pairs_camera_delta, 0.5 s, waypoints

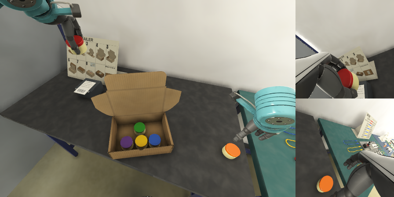R 360 136 423, -8 71 70, 98 -8 19, 85, tips 15 -3 124, 22 97 126, 4 97 126. L -248 -195 424, -4 51 86, 19 85 -50, 47, tips 15 -11 124, 21 -73 125, 4 -74 125. Base. Head 4 46. Camera 1374, 0 -69 -72

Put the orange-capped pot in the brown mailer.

R: position x=+0 y=+23 z=+22 rotation rx=+0.3 ry=-0.1 rz=+0.1 thumb thumb_x=+0 thumb_y=+0 thumb_z=+0 index index_x=+0 index_y=+0 index_z=+0 middle middle_x=+0 middle_y=+0 middle_z=+0 | L: position x=+0 y=+0 z=-1 grip=-15 thumb thumb_x=+0 thumb_y=-18 thumb_z=-2 index index_x=+0 index_y=+9 index_z=-2 middle middle_x=+0 middle_y=+8 middle_z=-2 | base forward=+0 left=+0 turn_left=+0.0 | head pan=+0.0 tilt=-0.1
